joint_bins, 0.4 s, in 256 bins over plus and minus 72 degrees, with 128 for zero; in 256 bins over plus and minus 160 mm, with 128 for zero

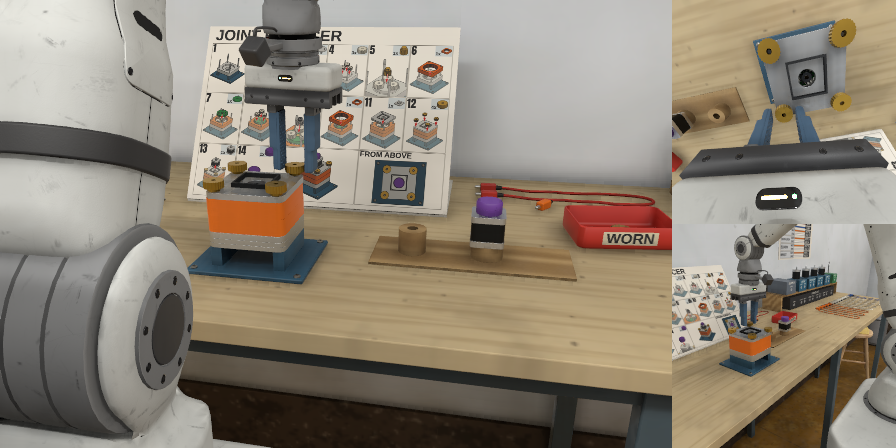R joints -1 17 108 1 55 7, 539 9 122, 0 1 -100, 12 99 1, 32. Torso joints 405. Base. Camera -222 -220 334, 91 21 -35, 22 -97 -1

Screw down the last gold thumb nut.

128 128 128 127 128 49 73 128 128 128 128
